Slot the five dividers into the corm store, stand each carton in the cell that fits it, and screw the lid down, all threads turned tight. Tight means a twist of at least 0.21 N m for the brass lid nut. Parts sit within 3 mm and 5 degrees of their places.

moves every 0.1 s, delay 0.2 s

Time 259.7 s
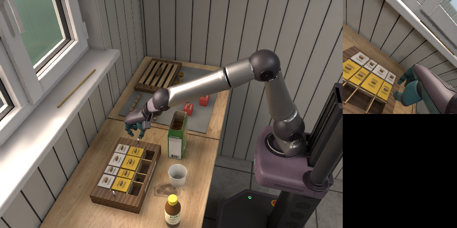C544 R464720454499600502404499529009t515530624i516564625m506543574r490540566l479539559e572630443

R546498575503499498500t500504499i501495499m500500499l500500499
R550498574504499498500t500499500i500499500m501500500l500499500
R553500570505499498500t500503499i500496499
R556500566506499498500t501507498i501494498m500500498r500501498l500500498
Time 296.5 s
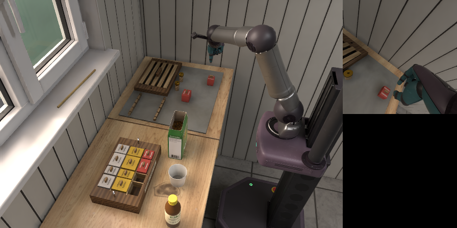C544 R554720585500600499527501596008t515531625i515563626m506544574r490540566l479539560e577632482

R501524500
R501511500500500500500
hold
hold
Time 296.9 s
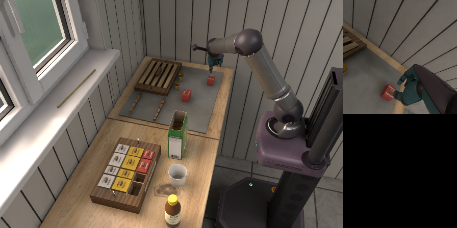C544 R555736587500600500528500596008t515530625i515563626m506544574r490540566l479539560e569638486

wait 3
R500499499
hold
hold
R501500499
hold
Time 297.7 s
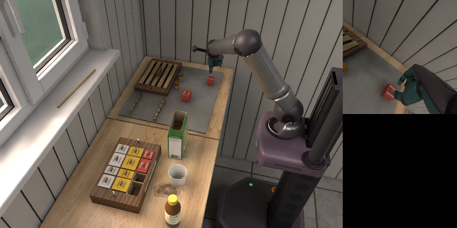C544 R555737587500600500528500596008t515530625i515563626m506544574r490540566l479539560e569638487

hold
R502505499
R503510499500501500500
R503517499
R502520499
R501520499500501500500
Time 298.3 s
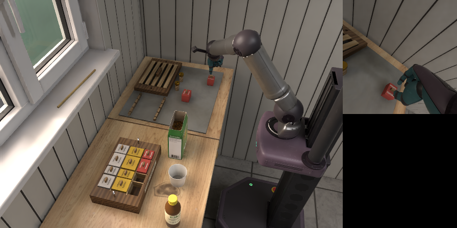C544 R555738586500600500528500596008t515530625i515563626m506544574r490540566l479539560e568639487

R501517499
R501511499
hold
R501501500
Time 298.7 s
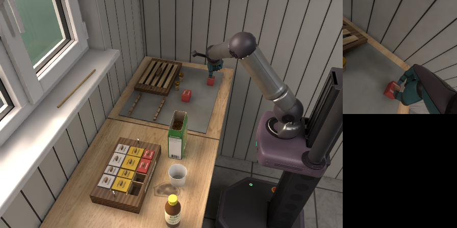C544 R555745586500600500529500596008t515530625i515563626m506544574r490540566l479539560e564642488

Rt500506500i501494500
hold
Rt500506500i501494500
Rt500505500i501494500
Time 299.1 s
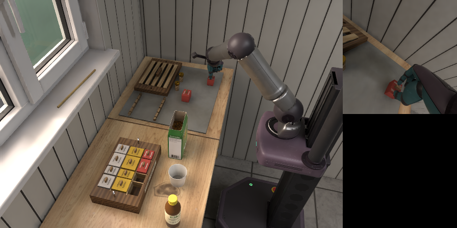C544 R555746586500600500530500596008t515531625i515563626m506544574r490540566l479539560e564642489

Rt500505500i501494500
Rt500505500
Rt500504498i500495498
Rt501508497i501491496m500500498r500500498l500500498
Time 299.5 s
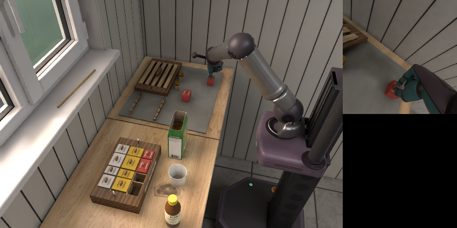C544 R555746586500600500530500596000t515537625i516556627m506544574r490540566l479539560e564642489

Rt501512495i502487494m500500497r500500497
Ri502488495m500500497l501500497
Rt502512496i502488496m500500497r500500497
R501497500m500500497r500500497l501501498
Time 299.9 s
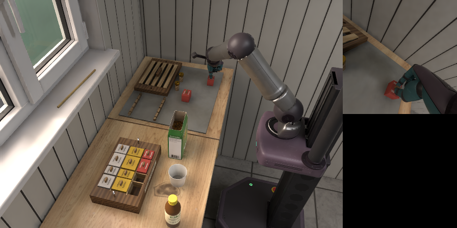C544 R555746586500600500530500596000t515538625i516554626m506544572r490540564l479539558e564642489

R501495500m500500497l500500498
R501488500m500500497r500500497l500500498
R501481500
R501470500m500500497r500500497l500501498
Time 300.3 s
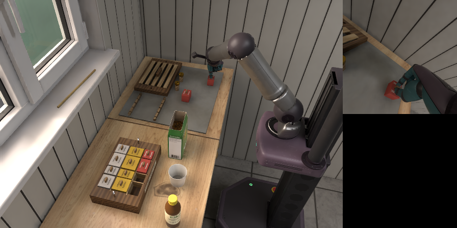C544 R555746586500600500530500596000t515539624i516554626m506544569r490540561l479540556e564642489

R502462500
R502463500m500500497r500501498l500501498
R501470500
R501482500
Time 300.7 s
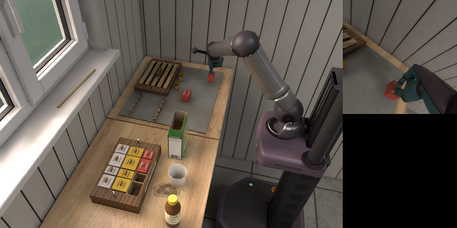C544 R555738586500600500530500595000t515538624i516554626m506544565r491540558l479540553e568639486

Rm500501499r499501499l500501499
hold
R501499500
Rr500502499l500500499
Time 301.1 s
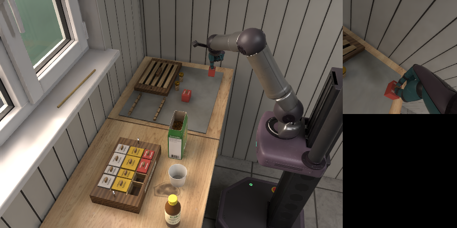C544 R555730586500600500530500596000t515538624i516554626m506544564r490541557l479541552e571636484

hold
R499496496
R495489491
R487480480500498500500
R475473468500495500500
R461473457500490500500
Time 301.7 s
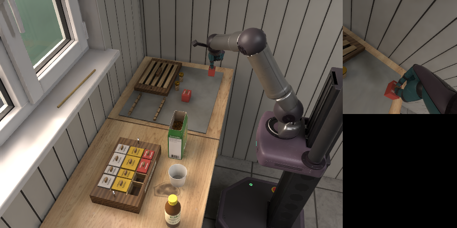C544 R555729586500600500530500595000t515538624i516554626m506545563r490543556l478542551e572635483

R448481450500485500500
R439490447500482500500
R435498445500480500500
R434501444500479500500
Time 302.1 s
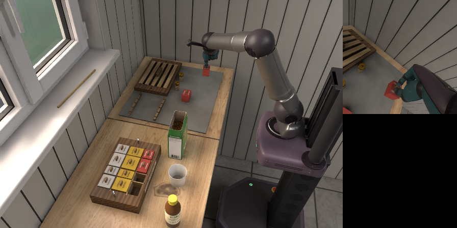C544 R543721573500600500520500598000t515538624i516554626m506545563r490543556l478542551e576631474

R435502442500479500500
R438501441500479500500
R440501439499478501500
R442501437499478501500
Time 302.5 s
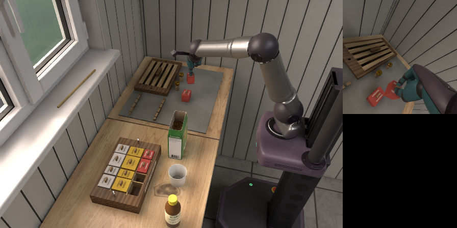C544 R521720555500600501497500600000t515538624i516554626m506545563r490543556l478542551e577631466

R444501435499478501500
R446501432500478500500
R449501430500478500500
R453500428500478501500
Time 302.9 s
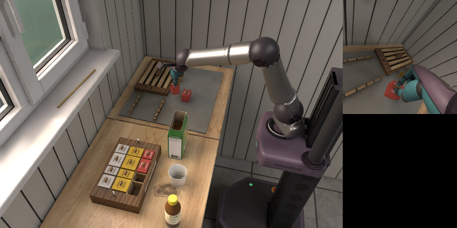C544 R500721534500600500472500596000t515538624i516554626m506545563r490543556l478542551e576632461

R458500426500478501500
R464499424500478501500
R469499422500478501500
R475499420499479500500
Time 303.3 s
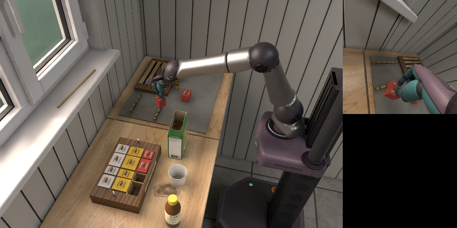C544 R483721511500600501449499586000t515538624i516554626m506545563r490543556l478542551e575634456

R480498418499479500500
R485498417499480500500
R489497416500480501500
R492498415500480501500
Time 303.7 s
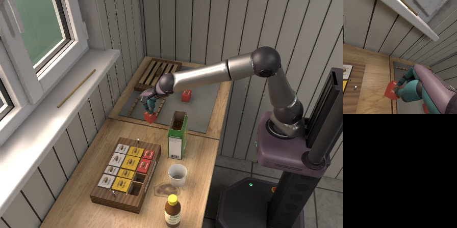C544 R473721484500600500429500571000t515538624i516554626m506545563r490543556l478542551e575635451

R493499413500480501500
R494499413499480501500
R494499412499480500500
R495504419499482500500
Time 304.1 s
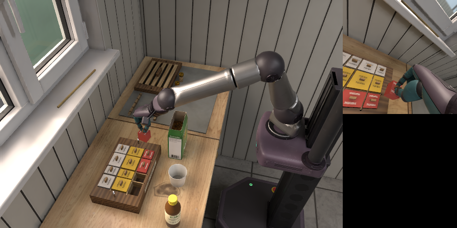C544 R469721455499600501415499552000t515538624i516554626m506545563r490543556l478542551e577636445

R495514428500484500500
R497523446500488501500
R498527467
R500522486499497501500
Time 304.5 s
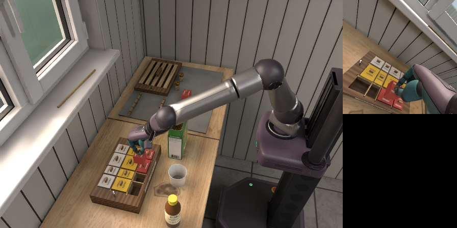C544 R466722427499600500406499533000t515538624i516554626m506545563r490543556l478542551e575639439

hold
R502505500499499500500
R502500501
hold
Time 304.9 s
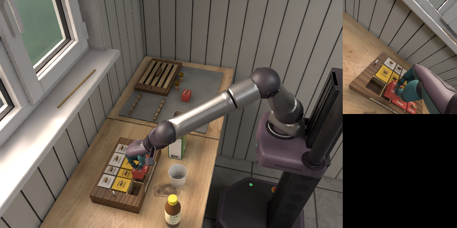C544 R465730418499600500404499527000t515538624i516554626m506545563r490543556l478542551e572643435

hold
hold
R501499501
hold
R501499502
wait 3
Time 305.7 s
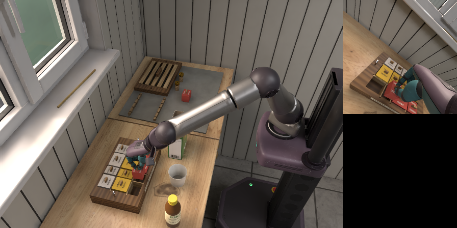C544 R466731418499600500403499526000t515538624i516554626m506545563r490543556l478542551e572643435

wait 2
R502500501500501501500
R503501501501502501500
R503501501501503501500
R503501500501504502500
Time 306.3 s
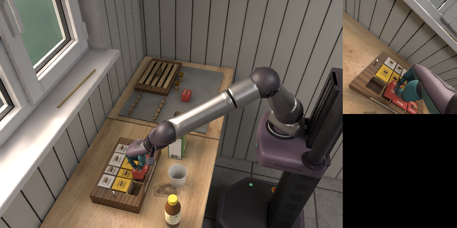C544 R466731419498600500404499527000t515538624i516554626m506545563r490543556l478542551e572643435

R503502500500504502500
R503503501500504502500
R502506501500503501500
R502508501501503501500
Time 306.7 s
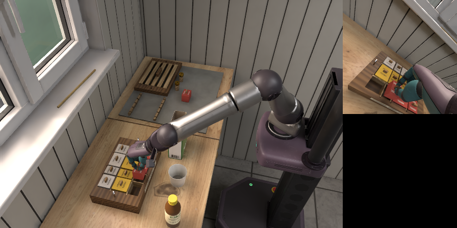C544 R466732419497600501405497531000t515538624i516554626m506545563r490543556l478542551e573644433

R502511501
R502511501
R502508501
hold
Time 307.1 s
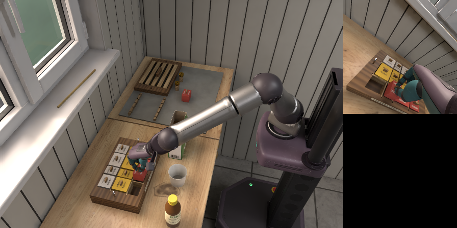C544 R466735419496600502406496534000t515538624i516554626m506545563r490543556l478542551e574645430

hold
hold
hold
hold
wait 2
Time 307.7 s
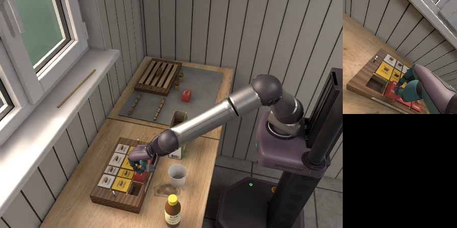C544 R467737419496600502406495534000t515538624i516554626m506545563r490543556l478542551e573646430

R501505500
R501512500
R501518500
R501518500t502509497i501491497
R501512500t501503499i501497499
Rt500499500i500501500
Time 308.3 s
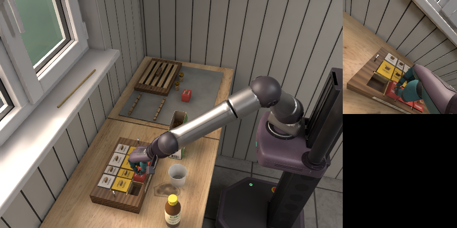C544 R466740419496600502406496534000t515538624i516554626m506545563r490543556l478542551e572648428

Rt500497500i500503500
Rt500495500i499505500
Rt500486500i498514499m500498503r500498504l500499504
Rt500490500i499511499m500497505r500499504l500499503
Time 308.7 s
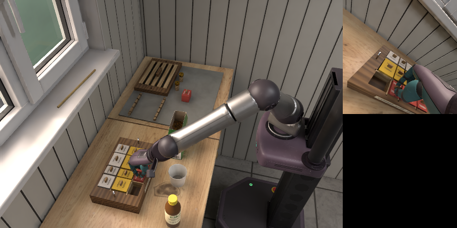C544 R466743419496600502406496534000t515537625i516556626m506545563r490543556l478542551e571649427

Rm500499507r500498507l501498506
Rr500500504l500500503
Rm500500504r500500504l500500503
Rm500500502r500500502l500500502
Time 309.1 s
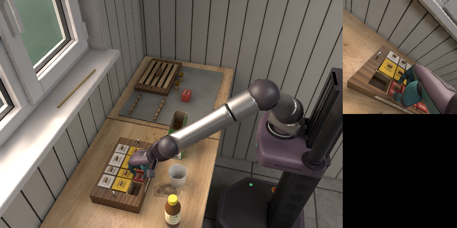C544 R466743419496600502406495534014t515526624i515568625m506542568r490542560l478540554e571649427

Rm500500502r500500502
R501497501m500500502
R502490501m500500502r500499501l501500501
R503479502m500501502r500499501
R506465511
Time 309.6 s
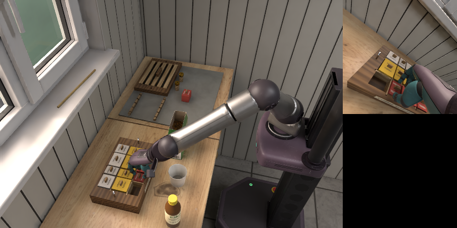C544 R466743419496600502406495534015t515525624i515569625m507543572r490541565l478540558e571649427

R510455523t500501500i500501500r500500501l500499501
R513451542t501505499i501497500r499500500l500499500
R515455557t500502500i500498500r500500501l500499501
R513467570499499499500t500503500r500500499l501500500
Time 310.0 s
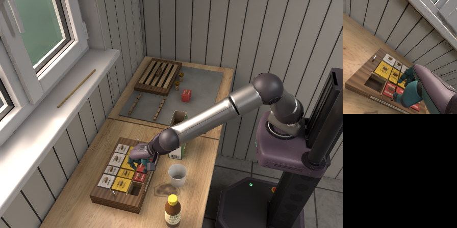C544 R468734421496600502406495534015t515525624i515569625m507543574r490540566l479540559e575644431

R511480578t500500501i499498500r501500500
R509490582499499498500t500503500i500498500
R509495584500499498500t500501500
R511497586500499498500t500504499i500497500r499500500
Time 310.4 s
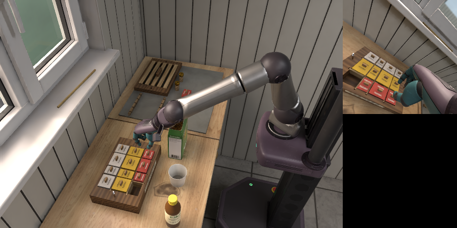C544 R472722442496600501406496533011t515529624i515567625m507543574r490540566l479539559e581633445

R514498586t500501500i500501500
R517498585499499499500t500504499i500497499m500500499
R520499583t500499500i500501500m499500500
R524498580500498499500t500503499i500496499
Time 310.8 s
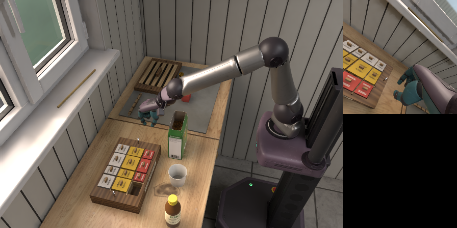C544 R475721470498600501405498532007t515531624i515564625m507543574r490540566l479539559e582629460

R528498578t501506498i501493498m500500497r500500497l500500498
R534498575t501510497i501490497l500500497
R539498573500499500500t499496501i499502501m500500501r500500501l500500501
R544499572t499497501i499504501m500500502r500500502l500500501
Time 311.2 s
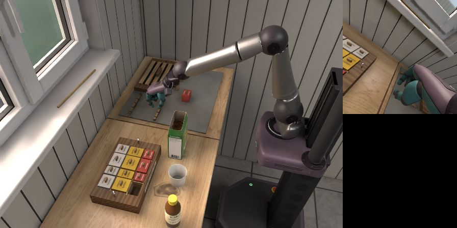C544 R483721497500600500405499530003t515534623i516561624m506543573r490540565l479539559e586627474

R547498572500499500500t499492502i499508502m500500503l500500502
R551499570t500496501i500503501
R552499568500499500500
R553505565
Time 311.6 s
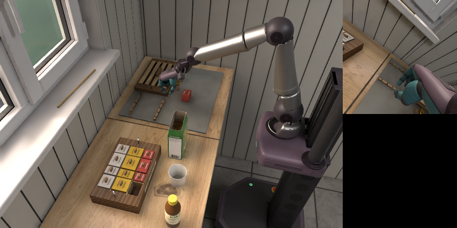C544 R496720522500600500404500529004t515533623i516562624m506543574r490540566l479539559e594625485

R549512561500498500500
R539527548
R526541533
R514543518
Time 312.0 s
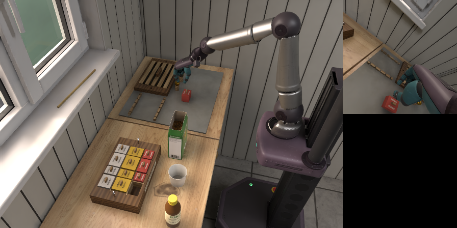C544 R514721543499600500404499528008t515530624i516564625m506543574r490540566l478539559e602625493

R507536508
R503521503
hold
hold
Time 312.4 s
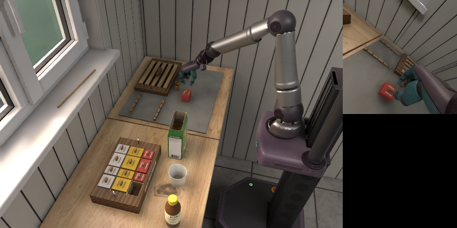C544 R520735552500600500404500527008t515530624i516564625m506543574r490540566l478539559e602628504

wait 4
R501499499
R501499498
hold
hold
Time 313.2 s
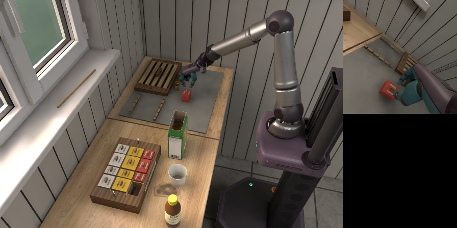C544 R520737553500600500404500527008t515530624i516564625m506543574r490540566l478539559e601629506

hold
hold
R499505501500501500500
R497511502500502500500
R497518502500503500500
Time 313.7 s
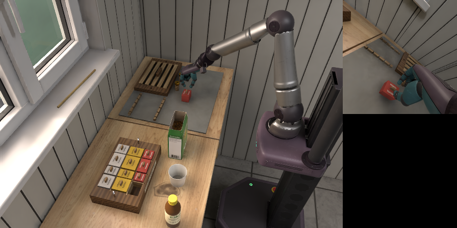C544 R520737552500600500404500527008t515530624i516564625m506543574r490540566l478539559e601629506

R497520501
R499519500
R500516500
hold
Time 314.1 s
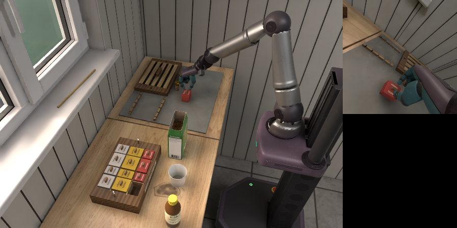C544 R519742553500600500405500530008t515530624i516564625m506543574r490540566l478539559e599631509

R501505500
R501501500
Rt500505500i500496500
hold
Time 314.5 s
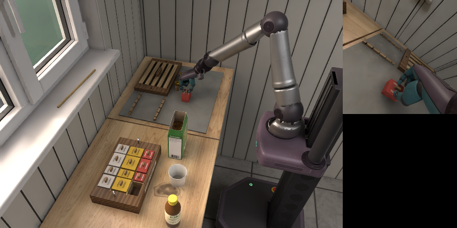C544 R519746553500600500405500530008t515530624i516564625m506543574r490540566l478539559e598633512

Rt500505500i500496500
Rt500504500i500496500
Rt500504500i500496500
Rt500504500i501496500
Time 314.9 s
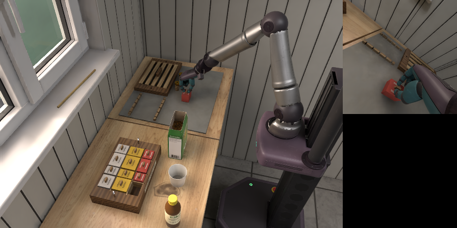C544 R519746553500600500405500530002t515534624i516560625m506543574r490540566l478539559e598633512

Rt500504500i501495500
Rt500501500i500498500
Rt500505498i500495498m500500499
Rt501510496i501492496m500500497r500500497l501500498
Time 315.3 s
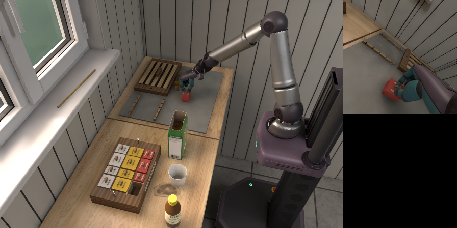C544 R519746553500600500405500530000t515538625i516557626m506543574r490540566l478539559e598633512

Rt501512496i502490496
R501498499m500500497r500500497l501500497
R500495499i502489496m500500497r500500497l501500497
R500488499m500500497
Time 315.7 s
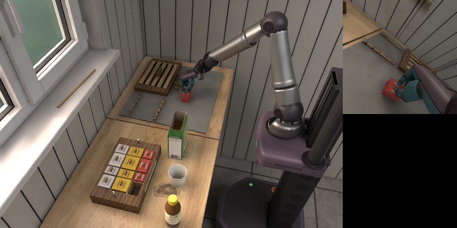C544 R519746553500600500405500530000t515539624i516556625m506544572r490540564l479539558e598633512

R500481500m500500497r500500497l500500498
R501470500m500500497r500501497l500500498
R501463499
R501464499m500500497r500501497l500501498
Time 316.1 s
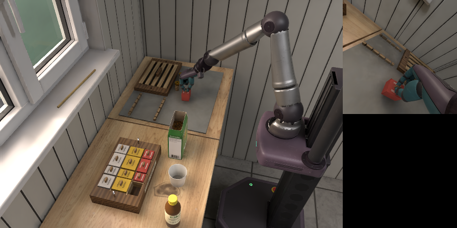C544 R519744553500600500405500530000t515539624i516556625m507544569r490540561l479539555e599632510

R501471500
R501482501t502510496m500500497r500501498l500501498
hold
hold
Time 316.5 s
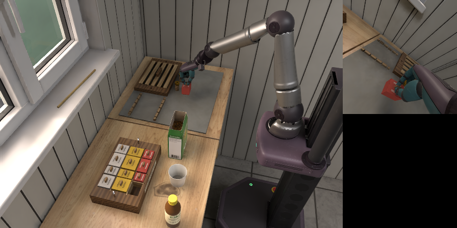C544 R519732553500600500405500530000t515539624i516555625m507544565r490541557l479540552e600628502

Rm500501499r499502499l500501499
hold
hold
R498492493
R494485484
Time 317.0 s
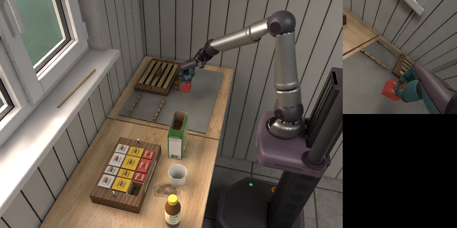C544 R519730553500600500405500530000t515539624i516555625m507544563r490542556l478541551e601627501

R485477468
R476474455
R465479442
R458486434
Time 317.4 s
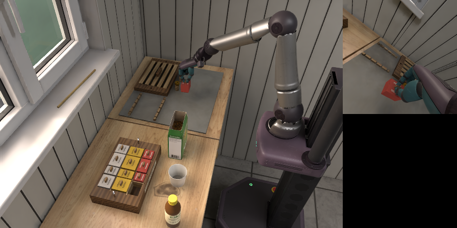C544 R517727549500600500405500530000t515539624i516555625m507545563r490543556l478541551e601626497

R454493429500499500500
R452496426
R453498424
R455498423
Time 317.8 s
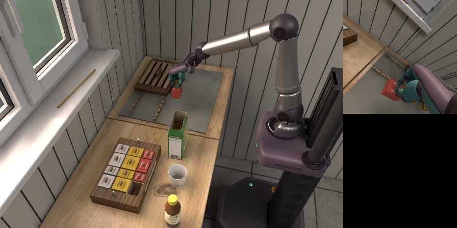C544 R503721529500600500405500530000t515539624i516555625m507545563r490543556l478541551e597624487

R458498421500499500500
R460497420
R464497419
R466496418500499501500
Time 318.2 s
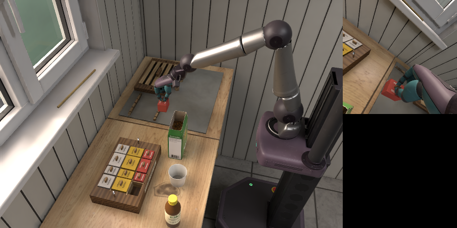C544 R487721503500600500404500529000t515539624i516555625m507545563r490543556l478541551e589626477

R470496417
R473496416
R478498415
R482499414
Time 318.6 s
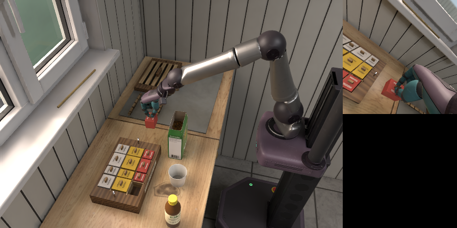C544 R475720476500600500404500528000t515539624i516555625m507545563r490543556l478541551e581629465

R487501413500499500500
R491500414
R493500413
R494501415
